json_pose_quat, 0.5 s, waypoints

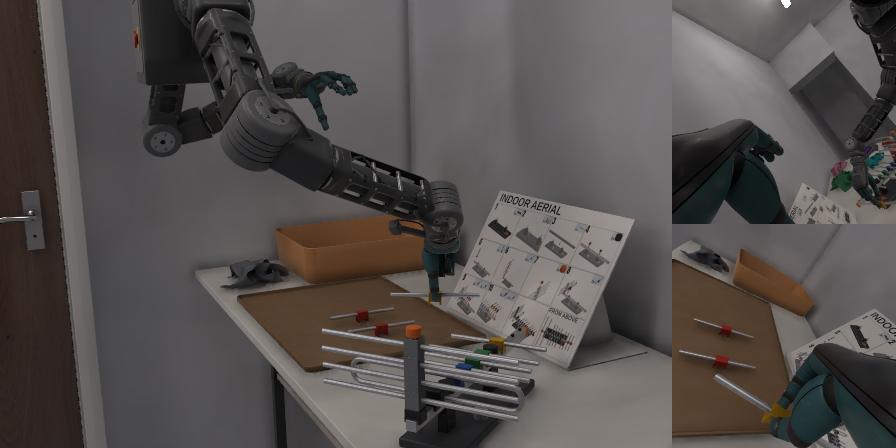R 411 -345 130, 3 8 -100, 42 91 9, 3, tips 15 33 124, 16 58 125, 6 45 64, -10 42 56. L 359 121 459, 25 -66 -71, -24 67 -70, 96, tips 15 12 123, 21 -106 124, 4 -106 125, -13 -107 122. Base. Camera -186 -1776 579, 27 94 -20, 96 -28 -4
{"right": {"position": [0.411, -0.345, 0.130], "rotation": [0.004, 0.213, 0.976, 0.043], "gripper": 0.003, "thumb": [0.015, 0.033, 0.124], "index": [0.016, 0.058, 0.125], "middle": [0.006, 0.045, 0.064], "ring": [-0.010, 0.042, 0.056]}, "left": {"position": [0.359, 0.121, 0.459], "rotation": [0.068, -0.162, 0.910, -0.375], "gripper": 0.096, "thumb": [0.015, 0.012, 0.123], "index": [0.021, -0.106, 0.124], "middle": [0.004, -0.106, 0.125], "ring": [-0.013, -0.107, 0.122]}, "base": [0.000, 0.000, 0.000]}

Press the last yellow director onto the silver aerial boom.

{"right": {"position": [0.459, -0.495, 0.132], "rotation": [0.010, 0.382, 0.923, 0.038], "gripper": 0.000, "thumb": [0.017, 0.055, 0.116], "index": [0.019, 0.040, 0.118], "middle": [0.006, 0.045, 0.063]}}
